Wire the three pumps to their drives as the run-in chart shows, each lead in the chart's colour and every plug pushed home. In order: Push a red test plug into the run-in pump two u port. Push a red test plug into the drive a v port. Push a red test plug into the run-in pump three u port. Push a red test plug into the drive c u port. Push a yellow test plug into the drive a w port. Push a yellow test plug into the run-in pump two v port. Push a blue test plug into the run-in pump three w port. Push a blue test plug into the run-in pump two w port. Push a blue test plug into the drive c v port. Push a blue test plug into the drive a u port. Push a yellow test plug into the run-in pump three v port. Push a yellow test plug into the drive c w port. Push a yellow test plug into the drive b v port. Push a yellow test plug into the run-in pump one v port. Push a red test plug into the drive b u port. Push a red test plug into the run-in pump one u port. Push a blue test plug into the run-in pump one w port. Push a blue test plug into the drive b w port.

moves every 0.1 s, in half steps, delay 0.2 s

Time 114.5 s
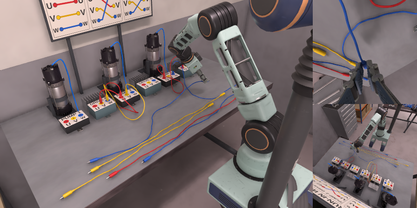C534 R552653524550581530470483594011e541552430

R392486435504522537500
R389486434504524537500e505480458
R391488433506522536500
R390488431506522536500
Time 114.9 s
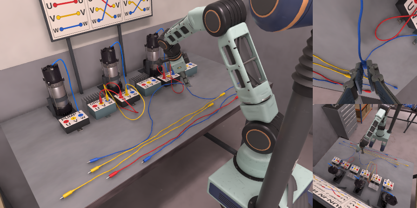C534 R528649510532591528491474596011e543547421

R393488433504522537500
R394488435504522537500
R393488433504522537500
R391488433506522536500
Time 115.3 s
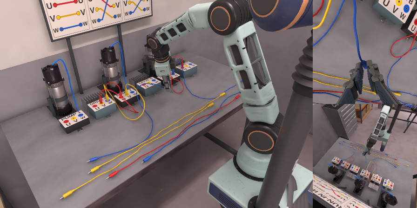C534 R504647495512595528515470594011e545543412

R390488442506522536500
R389486459506522538500
R410480515506522536500
R440476573506520536500
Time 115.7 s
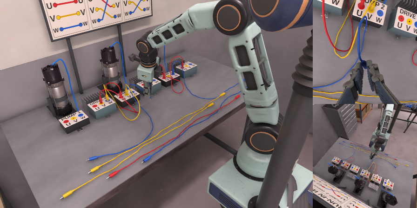C534 R481644481492594532539473588011e546541406

R474478612506520536500
R498480625508520535500
R501488628508520535500
R496504626507520534500
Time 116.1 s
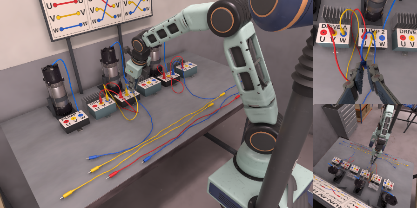C534 R467640493474588539559482579011e543543409

R485540606508520531500
R481574576507516527500
R489584542506510517500
R499574517
